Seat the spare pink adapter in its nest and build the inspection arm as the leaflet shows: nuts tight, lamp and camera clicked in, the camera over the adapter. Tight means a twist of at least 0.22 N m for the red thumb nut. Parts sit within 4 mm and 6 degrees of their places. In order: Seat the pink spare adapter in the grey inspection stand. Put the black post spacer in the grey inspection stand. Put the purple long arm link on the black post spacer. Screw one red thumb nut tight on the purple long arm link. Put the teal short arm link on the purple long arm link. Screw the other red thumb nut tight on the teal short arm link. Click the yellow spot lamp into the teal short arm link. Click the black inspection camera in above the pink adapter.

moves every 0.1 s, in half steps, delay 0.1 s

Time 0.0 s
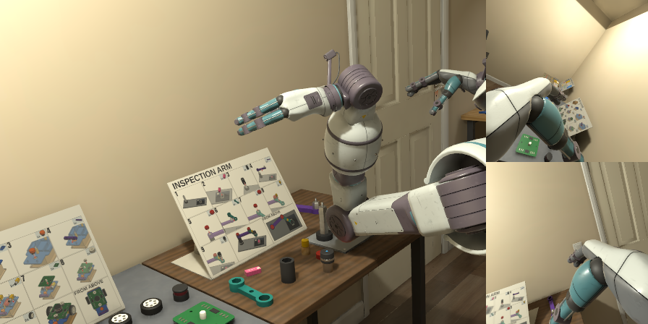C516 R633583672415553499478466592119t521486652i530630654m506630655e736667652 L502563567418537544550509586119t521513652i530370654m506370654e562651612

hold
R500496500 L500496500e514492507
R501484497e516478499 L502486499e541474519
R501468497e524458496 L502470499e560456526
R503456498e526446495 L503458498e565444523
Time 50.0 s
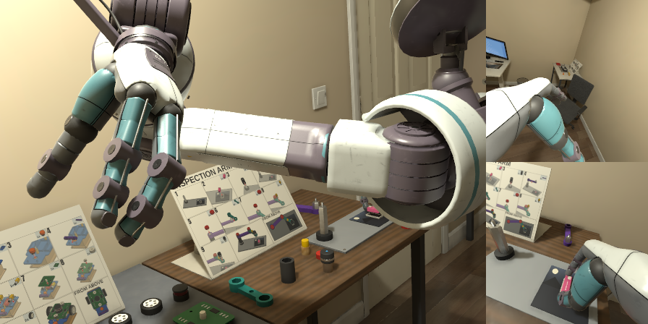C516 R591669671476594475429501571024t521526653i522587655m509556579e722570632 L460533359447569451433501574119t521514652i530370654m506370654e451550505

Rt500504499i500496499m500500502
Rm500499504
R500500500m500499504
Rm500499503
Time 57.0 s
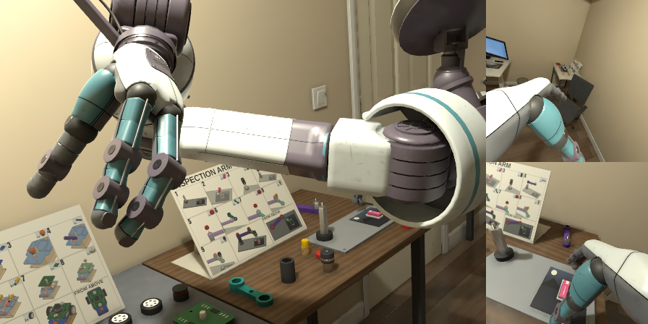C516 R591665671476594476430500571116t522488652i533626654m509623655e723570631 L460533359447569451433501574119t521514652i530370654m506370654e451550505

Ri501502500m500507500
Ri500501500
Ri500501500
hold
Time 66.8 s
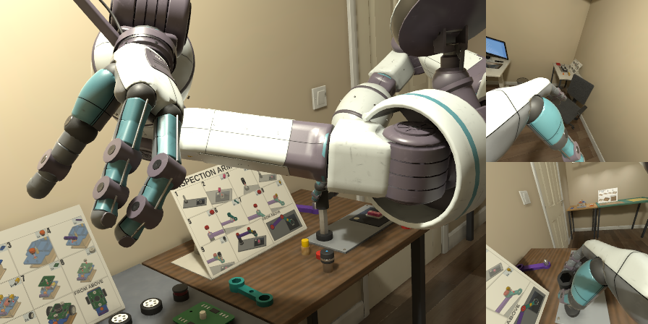C516 R545642638459578547576500565032t522531653i533583654m509584654e621540648 L460533359447569451433501574119t521514652i530370654m506370654e451550505

R500510500e493498497
R500506500e499506502
R500502500e503502503
hold
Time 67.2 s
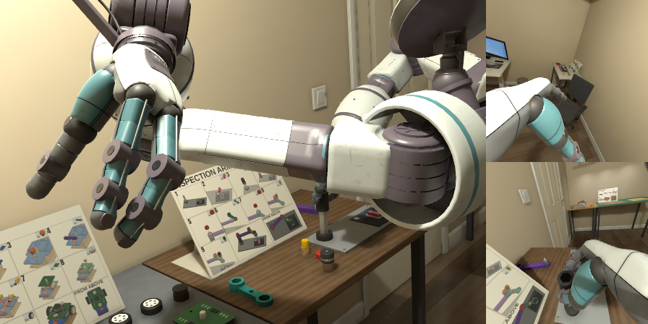C516 R545643638459578547576500565032t522531653i533583654m509584654e620540648 L460532359447569451433501574119t521514652i530370654m506370654e451550505

hold
hold
R500500500
R500502500
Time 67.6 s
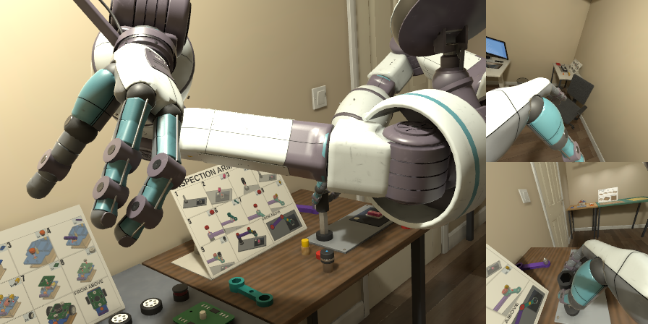C516 R545644638459578547576500565032t522531653i533583654m509584654e620541648 L460533359447569451433501574119t521514652i530370654m506370654e451550505

R500514500
R500526500
R500536500
R499540502
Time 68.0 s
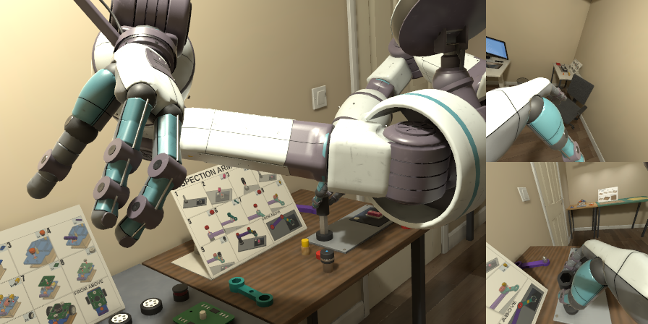C516 R545648638460578547576500565032t522531653i533583654m509584654e618544648 L460533359447569451433501574119t521514652i530370654m506370654e451550505

R500542500
R500542500
R500544500
R502544501
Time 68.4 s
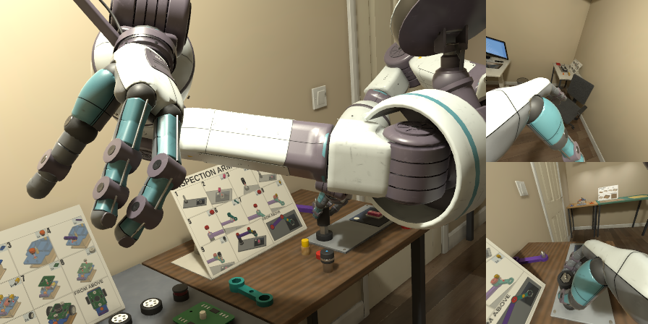C516 R545658638460578547576500565032t522531653i533583654m509584654e615551649 L460533359447569451433501574119t521514652i530370654m506370654e451550505

R500534500
R500524500
R502512501
hold
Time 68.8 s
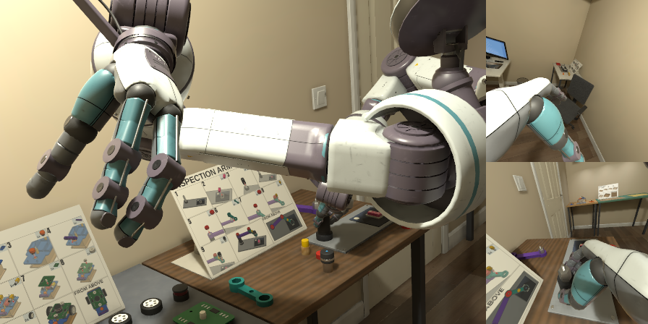C516 R545663638459578547576500565032t522531653i533583654m509584654e614555649 L460533359447569451433501574119t521514652i530370654m506370654e451550505

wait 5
R500500500
hold
hold
hold
R500500500
hold
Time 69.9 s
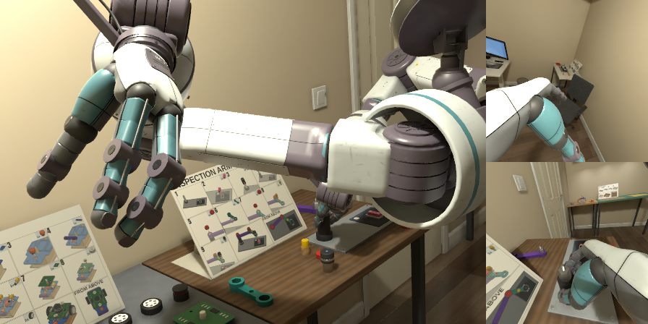C516 R545663638459578547576500565033t522530653i534583654m509584654e614555649 L460533359447569451433501574119t521514652i530370654m506370654e451550505

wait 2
Rt501520495i499491498m499491497
Rt500506499i500497499m500497499
Rt500499500i500501500m500501500
hold
Ri500501500m500501500
Rt500499500m500501500
Rt500497500i500503500m500503500
Rt500493500i500508500m500508500
Rt500491500i500512500m500511500
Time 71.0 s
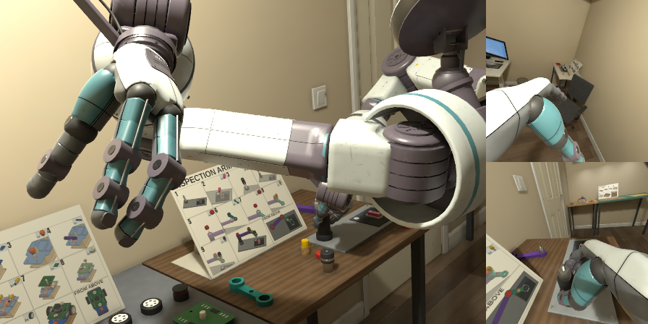C516 R545663638459578547576500565042t522526653i534588654m509589654e614555649 L460533359447569451433501574119t521514652i530370654m506370654e451550505

Rt500491500i500511500m500510500
hold
hold
hold
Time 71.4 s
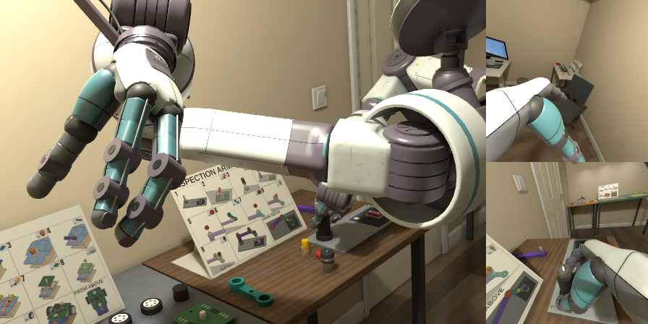C516 R545663638459578547576500565061t522517653i534599654m509599654e614555649 L460533359447569451433501574119t521514652i530370654m506370654e451550505

hold
R500498500
R500490500
R500480500
R500464500
R499448502498504499500
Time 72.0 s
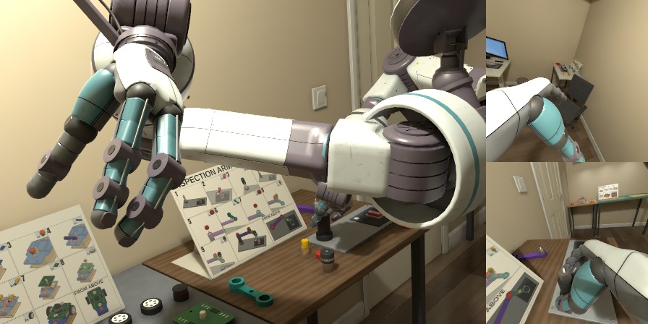C516 R545660638459578547576500565061t522517653i534599654m509599654e616552649 L460533359447569451433501574119t521514652i530370654m506370654e451550505

R497440503495518496500
R496440505490534492500
R492440514483550489500e487472490 Le499500502
R493442523478562489500e479454483
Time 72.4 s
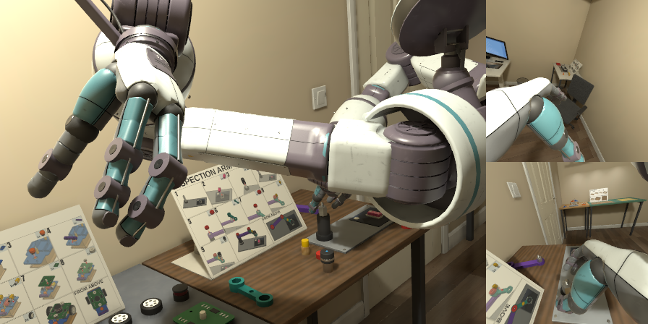C516 R546647639471582549586500551061t522517653i534599654m509599654e616546648 L461533359447569451433501574119t521514652i530370654m506370654e451550505

R493446534475566492500e475442477
R491452544474566494500e483456483
R493462555475566497500e499492497
R496474563474566500500e506516507
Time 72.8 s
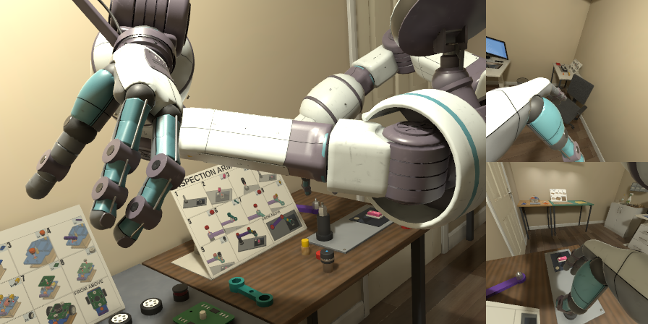C516 R545637646498591542600500506061t522517653i534599654m509599654e613538645 L460533359447569451433501574119t521514652i530370654m506370654e451550505

R496484569474566505500e510532513
R493492571476564506500e508538512
R493500571477564508500
R492504568480564513500
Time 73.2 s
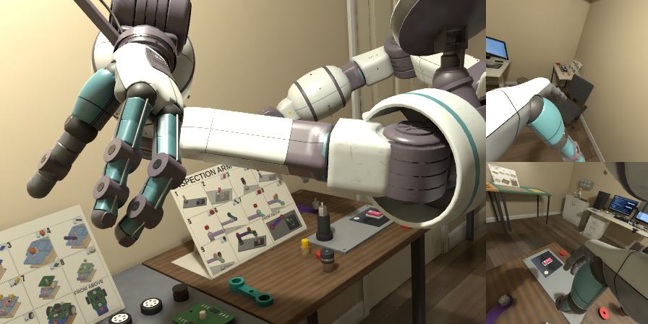C516 R544634660511597522591499458061t522517653i534599654m509599654e615546648 L460533359447569451433501574119t521514652i530370654m506370654e451550505

R493506566483564517500
R495512565484564517500
R493518566486564518500
R489522565487564521500
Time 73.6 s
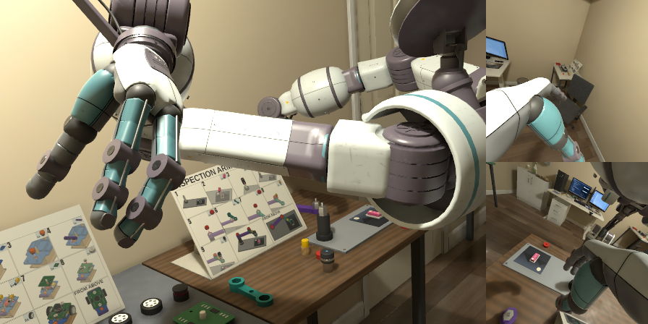C516 R542636673506600503561499421061t522517653i534599654m509599654e618556650 L460533359447569451433501574119t521514652i530370654m506370654e451550505

R487524559490564524500
R486526557494564526500e545530512
R485528552498564525500e557534514
R484530550500566526500
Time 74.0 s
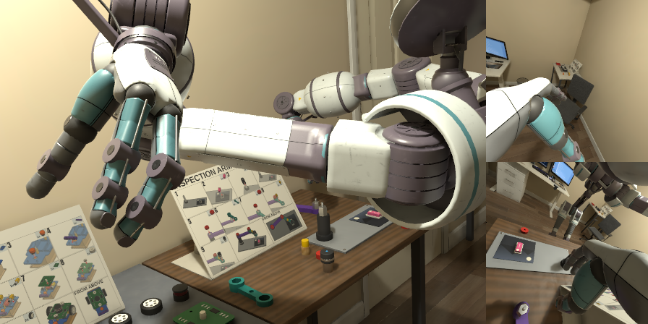C516 R538641685490599497517499402061t522517653i534599654m509599654e625565653 L460533359447569451433501574119t521514652i530370654m506370654e451550505

R483534547502566527500
R479532546507564526500
R475534542509564525500
R472538538511564526500
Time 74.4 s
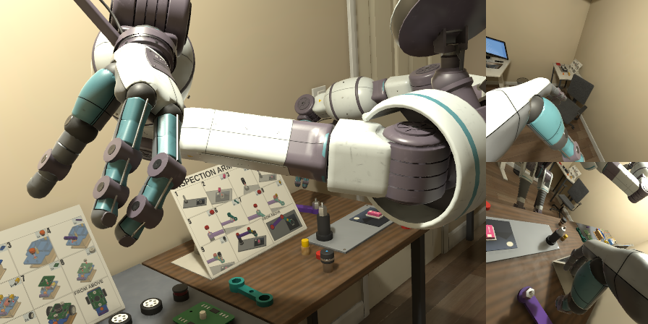C516 R534647696475596508470500405061t522517653i534599654m509599654e640571655 L460533359447569451433501574119t521514652i530370654m506370654e451550505

R464542542513556522500
R455548547512544518500
R445558551508524512500
R444560553504508506500
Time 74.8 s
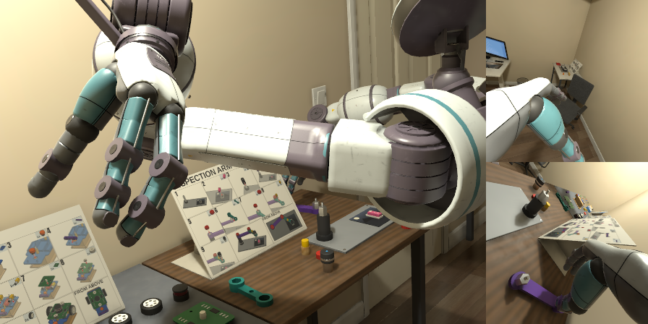C516 R525656707469592525437500423061t522517653i534599654m509599654e642578655 L461533359447569451433501574119t521514652i530370654m506370654e451550505

R451550541
R467532528
R483514510
hold
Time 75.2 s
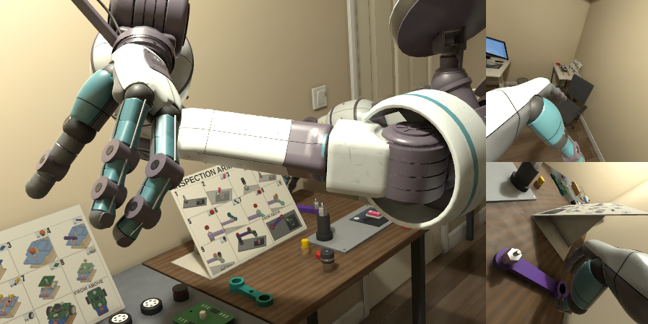C516 R517665715468591526436499423061t522517653i534599654m509599654e628585653 L460533359447569451433501574119t521514652i530370654m506370654e451550505

hold
hold
hold
hold
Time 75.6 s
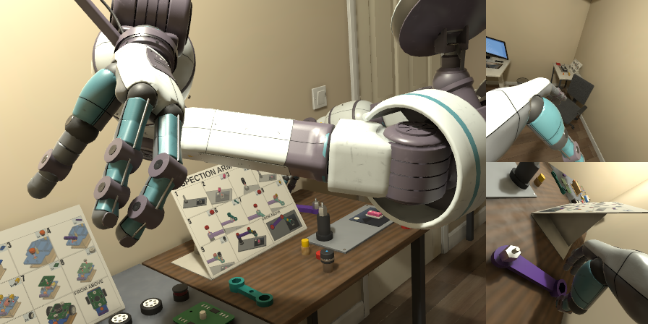C516 R517665715468591527436500423061t522517653i534599654m509599654e629585653 L461533359447569451433501574119t521514652i530370654m506370654e451550505

R499502502t499502500
R496512505t499504500i500496500m500497500
R493524508t500505500i500499500m500499500
R490534509500502500500t501511499i499496500m499496500
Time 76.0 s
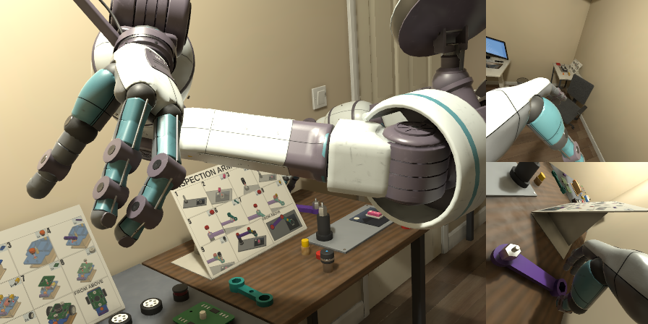C516 R516667715468591527436500423057t521519653i534597654m509598654e626587652 L461533359447569451433501574119t521514652i530370654m506370654e451550505

R487536510t500501500i500499500m500498500
R490528509t500503500i500497500m500498500
R494516504t499495500i501500500
R499504504
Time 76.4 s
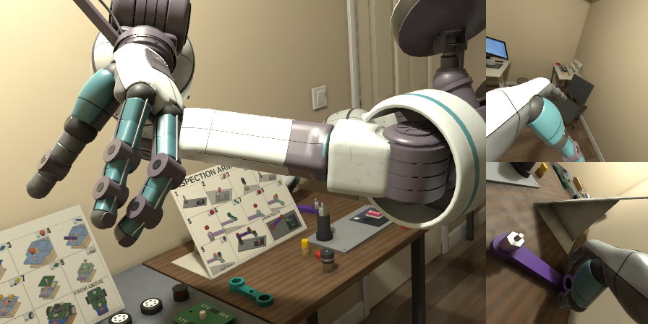C516 R514674717468591527435499424050t522524653i534595654m509595654e620591650 L460533359447569451433501574119t521514652i530370654m506370654e451550505

R500500500503500499500t500497500i500501500
R500502500
hold
Rt500502500i500499500
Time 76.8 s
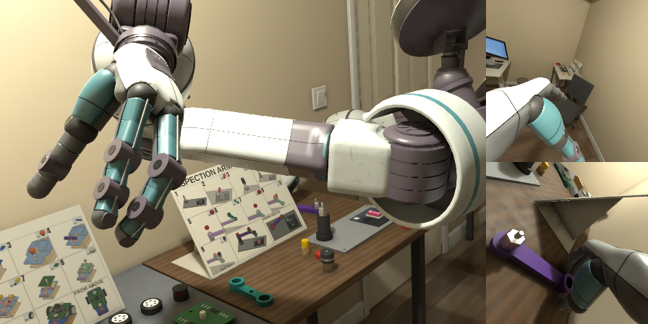C516 R514674717468591528435500424054t521521653i534595654m509595654e620591650 L460533359447569451433501574119t521514652i530370654m506370654e451550505

Rt500505500i500496500m500496500
hold
Rt500504500i500496500m500496500
Rt500503500i500496500m500496500
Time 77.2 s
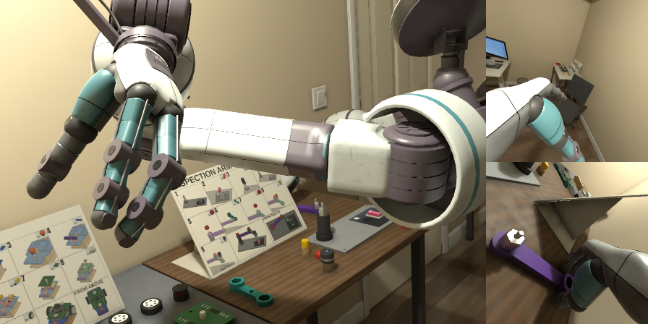C516 R514674717468591527435500424046t522525653i534592654m509591654e620591650 L460533359447569451433501574119t521514652i530370654m506370654e451550505

Rt500503500i500496500
Rt500503500i500496500m500496500
Rt500503500i500496500m500496500
Rt500503500i500496500
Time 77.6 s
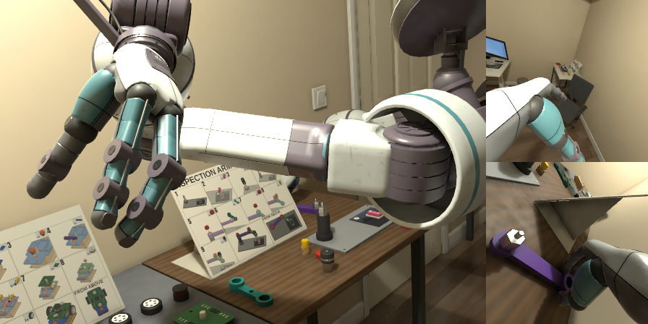C516 R514674717468591527435500424039t522528653i533589654m509587654e620591650 L460533359447569451433501574119t521514652i530370654m506370654e451550505

Rt500499500i500496500m500500501
Ri500496500m500501500
Ri500495500m500501500
Rt500506499i500498499m500497499
Rt501517497i500494498m500492498
Rt502528493i499489497m499487496
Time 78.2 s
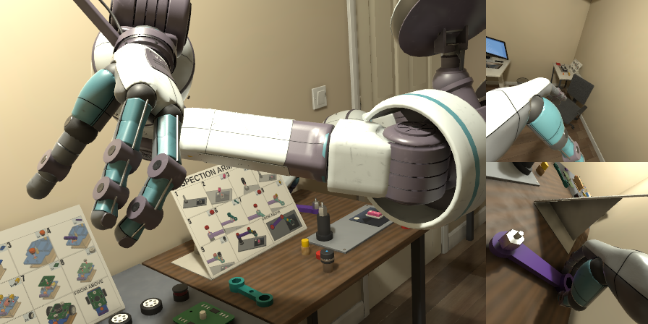C516 R514674717468591527435500424036t522529653i533585654m509586654e620591650 L460533359447569451433501574119t521514652i530370654m506370654e451550505

Rt502528492i499486497m499487496
R500500500i498485496m499486495
R500492500t503527492
R500482500t502524493i498487497m500488496
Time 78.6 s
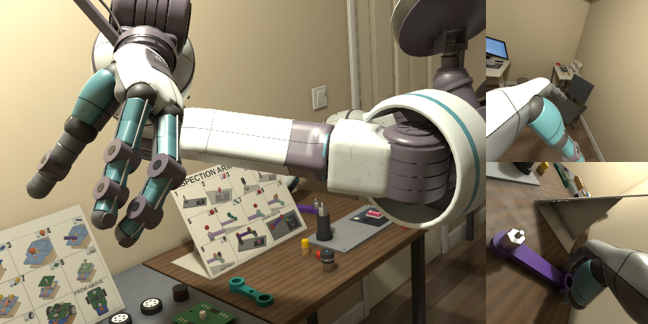C516 R514674717468591527435500424033t521531653i533585654m509585654e620591650 L460533359447569451433501574119t521514652i530370654m506370654e451550505

R499468502t502518495i499490498m500491497
R503458499
R510448491498490499500t502520495i499489497m499490497
R517438483498476499500t502523494i499488497m499489497
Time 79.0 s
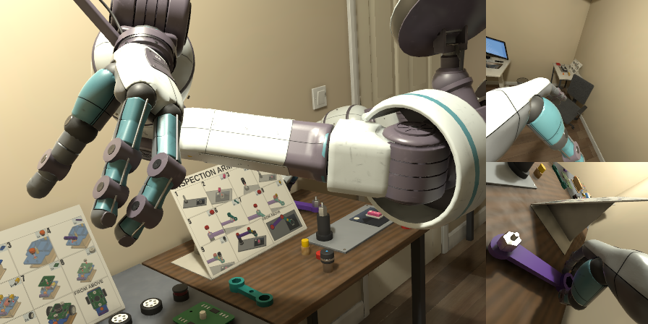C516 R514667717468591528436501423033t522531653i534585654m509584654e624586651 L460533359447569451433501574119t521514652i530370654m506370654e451550505

R526424472500464500500t502526493i498486497m499487496e515456510
R535414462500456500500t502528492i498486496e522450511
R538412448498452499500e525450508
R540420438496450499500
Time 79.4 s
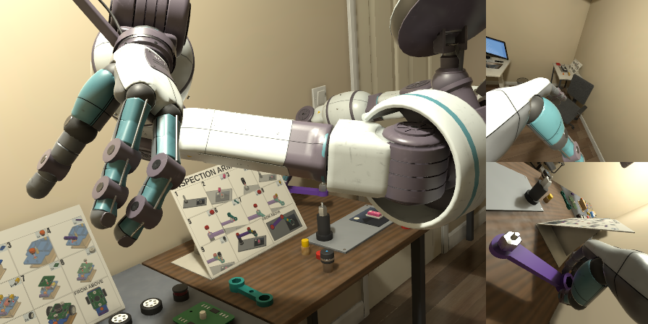C516 R520650710461590519459501409033t522531653i533585655m508584654e630576654 L460533359447569451433501574119t521514652i530370654m506370654e451550505

R538430427497450497500
R538444416499450497500
R537456409498450499500
R535466406496448499500
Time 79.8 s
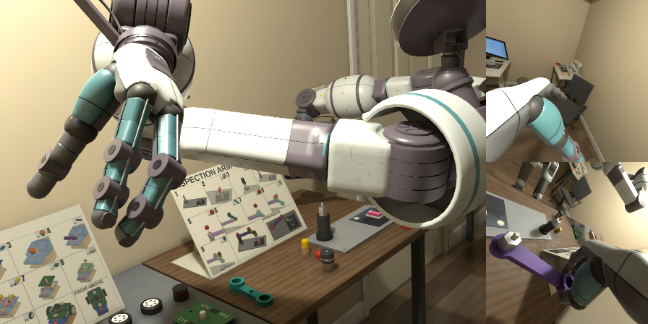C516 R528637694457590504493502400033t521531653i533584654m508584654e639569655 L460533359447569451433501574119t521514652i530370654m506370654e451550505

R533474401497448497500
R532484399497450497500e519482501
R531492396497450497500e513482501
R531498396497448497500e509488499
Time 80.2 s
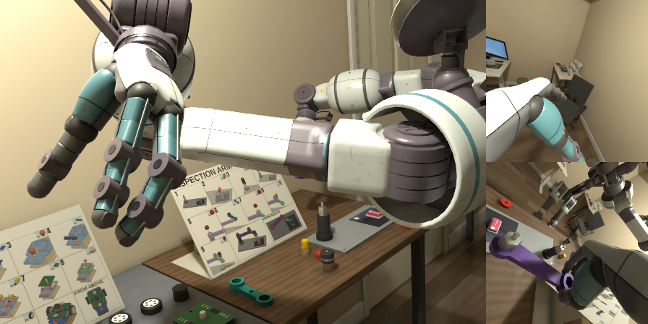C516 R535632672459591489529501404033t521531653i533584654m508584654e644565655 L460533359447569451433501574119t521514652i530370654m506370654e451550505

R529506395499448497500e504496500
R527514396499450497500
R523522406497454497500
R519530421497460497500
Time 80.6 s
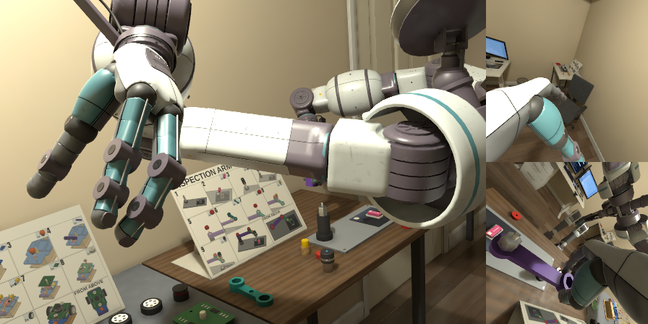C516 R542633650466591475561501421033t521531653i533584654m508584654e645565655 L460533359447569451433501574119t521514652i530370654m506370654e451550505

R513534447498468499500e483506500
R506532470498478499500e483506500
R503518488
R501506496499496497500
